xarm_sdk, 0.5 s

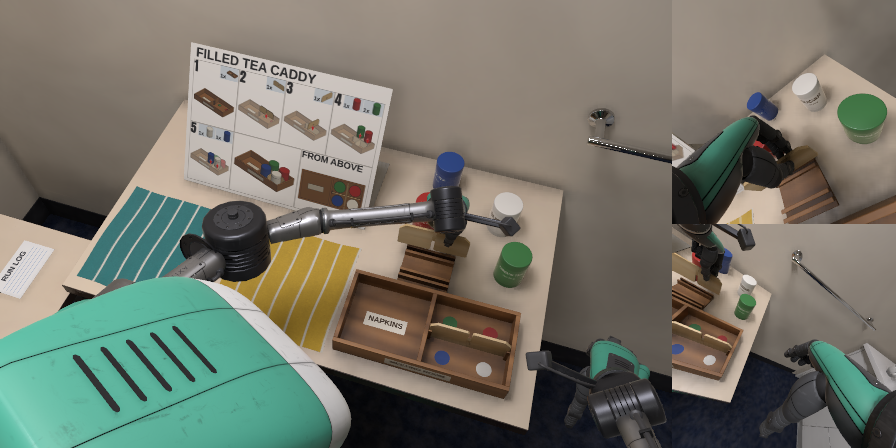R 429 -343 196, 0 0 -100, 100 0 0, 96, tips 15 -12 123, 21 106 124, 4 106 125, -13 107 122, -28 104 102. L 640 -49 88, -7 -2 -100, -97 -23 7, 1, tips 15 -37 124, 23 -53 125, 6 -53 125, -10 -42 58, -22 -41 52. Base. Camera -27 -194 1072, 49 29 -82, 51 -86 0
right.set_servo_cartesian([429.1, -343.2, 195.7, -179.9, 0.0, 90.0])
right.set_gripper_position(850)
right.move_thumb(14.9, -11.9, 123.1)
right.move_index(21.1, 105.6, 124.2)
right.move_middle(3.9, 106.2, 125.3)
right.move_ring(-12.6, 106.7, 121.6)
right.move_little(-28.2, 104.3, 102.2)
left.set_servo_cartesian([640.3, -49.5, 87.7, 175.8, -0.1, -76.7])
left.set_gripper_position(13)
left.move_thumb(15.4, -36.9, 123.7)
left.move_index(23.3, -53.3, 124.9)
left.move_middle(5.8, -53.3, 124.8)
left.move_ring(-9.9, -41.7, 57.8)
left.move_little(-21.6, -41.0, 52.5)
base.move(0.0, 0.0, 0.0)

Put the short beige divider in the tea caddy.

right.set_servo_cartesian([428.9, -343.1, 195.9, -180.0, 0.0, 90.0])
left.set_servo_cartesian([630.3, -58.7, 114.6, 175.9, -0.1, -83.6])
left.set_gripper_position(0)
left.move_thumb(16.0, -42.8, 122.0)
left.move_index(22.7, -50.3, 123.8)
left.move_middle(6.3, -50.5, 123.4)
left.move_ring(-10.0, -41.9, 57.7)
left.move_little(-21.3, -41.0, 52.3)
